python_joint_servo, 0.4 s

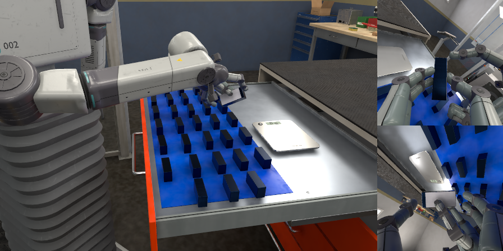R joints 61 -6 -68 62 -107 49 22, 508 346 210, 11 75 -66, -82 -30 -48, 88, tips 0 -53 145, 12 52 147, -12 52 147. L joints -17 -2 32 124 -124 51 -107, 502 379 200, 94 -15 -31, 3 -87 50, 18, tips 0 18 144, 12 -17 146, -12 -17 146. Torso joints 415. Camera 879 -396 514, -51 73 -45, 82 57 1
right.servo_j([1.068, -0.113, -1.195, 1.078, -1.869, 0.856, 0.390])
right.gripper.move(0.088)
right.move_thumb(0.000, -0.053, 0.145)
right.move_index(0.012, 0.052, 0.147)
right.move_middle(-0.012, 0.052, 0.147)
left.servo_j([-0.293, -0.037, 0.551, 2.161, -2.168, 0.892, -1.875])
left.gripper.move(0.018)
left.move_thumb(0.000, 0.018, 0.144)
left.move_index(0.012, -0.017, 0.146)
left.move_middle(-0.012, -0.017, 0.146)
torso.move(0.415)

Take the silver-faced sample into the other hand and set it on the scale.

right.servo_j([1.090, 0.092, -1.170, 1.380, -1.855, 0.949, 0.505])
right.gripper.move(0.089)
right.move_thumb(0.000, -0.054, 0.145)
left.servo_j([-0.127, 0.152, 0.580, 2.011, -2.242, 1.040, -1.817])
left.gripper.move(0.003)
left.move_thumb(0.000, -0.007, 0.132)
left.move_index(0.012, 0.003, 0.137)
left.move_middle(-0.012, 0.003, 0.137)
